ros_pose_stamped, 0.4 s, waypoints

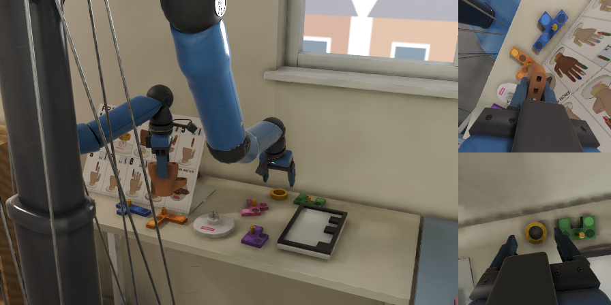R 642 -124 68, 43 8 -90, 17 -99 0, 78. L 352 112 147, 0 0 -100, 84 54 0, 31. Base. Camera -655 -769 741, 78 50 -37, 54 -84 0
right_pose: {position: {x: 0.6424, y: -0.1240, z: 0.0679}, orientation: {x: -0.971, y: -0.082, z: -0.223, w: 0.020}}
right_gripper: {position: 0.0780}
left_pose: {position: {x: 0.3515, y: 0.1116, z: 0.1471}, orientation: {x: 0.481, y: 0.877, z: 0.000, w: 0.001}}
left_gripper: {position: 0.0307}
base: {forward: 0.0000, left: 0.0000, turn_left: 0.000}

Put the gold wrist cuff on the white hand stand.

right_pose: {position: {x: 0.6471, y: -0.1202, z: 0.0180}, orientation: {x: -0.971, y: -0.086, z: -0.222, w: 0.021}}
left_pose: {position: {x: 0.3515, y: 0.1116, z: 0.1476}, orientation: {x: 0.481, y: 0.877, z: -0.001, w: 0.001}}
left_gripper: {position: 0.0002}
